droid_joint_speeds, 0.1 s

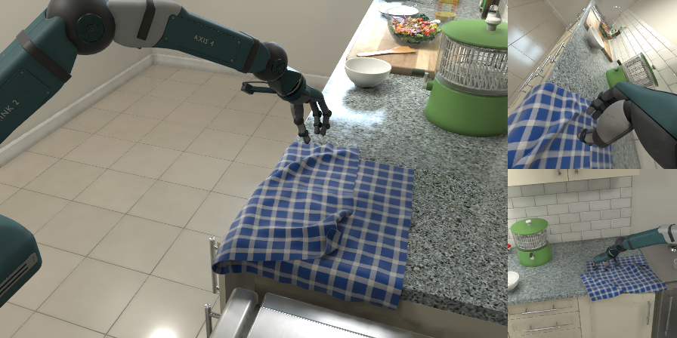R joints 39 45 71 21 -21, 631 -458 1002, -4 -24 -97, 92 -38 6, 31, tips 15 24 124, 21 70 125, 4 70 125. Torso joints 631. Camera -310 -640 1523, 79 27 -55, 33 -94 1

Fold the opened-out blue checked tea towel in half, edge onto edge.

[-0.11, 0.44, -0.76, 0.32, -0.30, 0.67, 0.000, 0.000, 0.000, 0.000, 0.000, 0.000, 0.000, 0.000, 0.000, 0.000]
